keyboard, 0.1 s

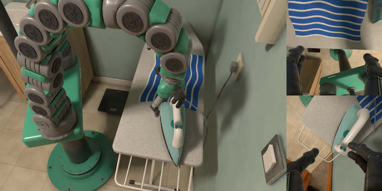R 84 602 468, -2 100 4, 84 -1 55, 64, tips 0 -43 146, 12 38 147, -12 38 147. L 43 582 859, 0 100 0, -21 0 -98, 126, tips 0 75 145, 12 -74 147, -12 -74 147. Camera 1721, 0 75 66, 100 0 0

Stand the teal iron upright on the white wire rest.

R> d4 f5 w4 e4 x8 thumb 0 -2 -1 index 0 -5 -1 middle 0 -5 -1
